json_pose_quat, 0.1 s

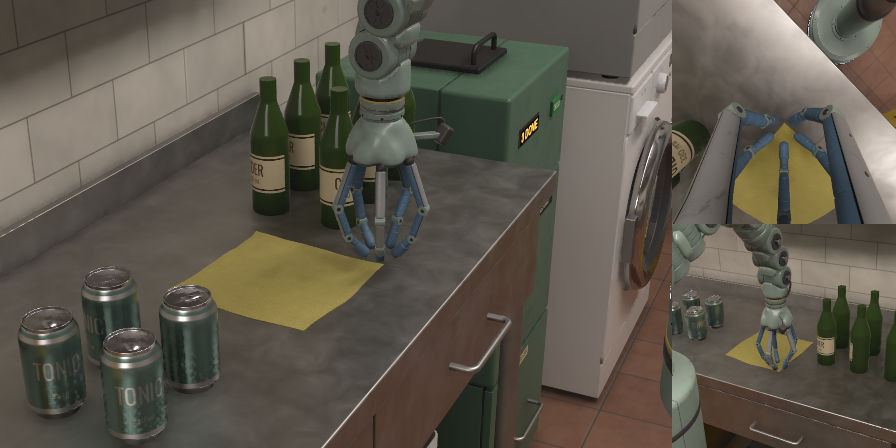R 553 -31 29, 0 0 -100, 23 97 0, 32, tips 0 -23 191, 21 -7 191, 13 18 191, -13 18 191, -21 -7 191. Camera -25 1277 711, 40 -82 -41, -90 -44 0
{"arm": {"position": [0.553, -0.031, 0.029], "rotation": [0.001, 0.114, 0.993, -0.002], "gripper": 0.032, "thumb": [0.000, -0.023, 0.191], "index": [0.021, -0.007, 0.191], "middle": [0.013, 0.018, 0.191], "ring": [-0.013, 0.018, 0.191], "little": [-0.021, -0.007, 0.191]}}

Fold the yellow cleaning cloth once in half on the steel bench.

{"arm": {"position": [0.553, -0.031, 0.025], "thumb": [0.000, -0.022, 0.191], "index": [0.021, -0.007, 0.192], "middle": [0.013, 0.017, 0.192], "ring": [-0.013, 0.017, 0.192], "little": [-0.021, -0.007, 0.192]}}
